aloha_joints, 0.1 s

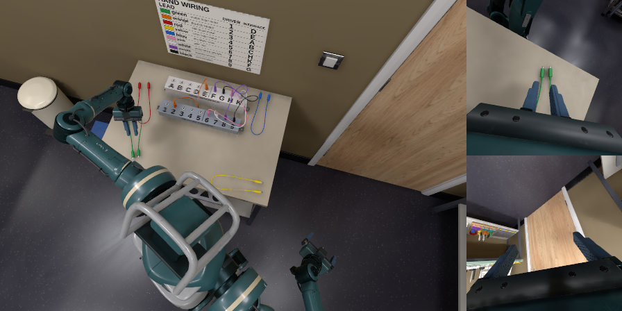R joints 80 89 -110 136 -159 49 -103, 410 -329 99, 71 0 -71, 0 100 0, 110. L joints 42 112 -76 92 121 -88 22, 150 560 114, -34 -39 -86, -75 66 0, 22. Torso joints 390. Base. Camera 63 -134 1344, 26 24 -93, 74 -68 3
[0.738, 1.957, -1.326, 1.613, 2.104, -1.528, 0.389, 0.20, 1.398, 1.545, -1.912, 2.380, -2.782, 0.861, -1.804, 1.00, 0.390, 0.000, 0.000, 0.000]

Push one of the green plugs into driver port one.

[0.713, 1.916, -1.446, 1.532, 2.210, -1.526, 0.350, 0.20, 1.398, 1.545, -1.912, 2.381, -2.783, 0.862, -1.804, 1.00, 0.390, 0.000, 0.000, 0.000]
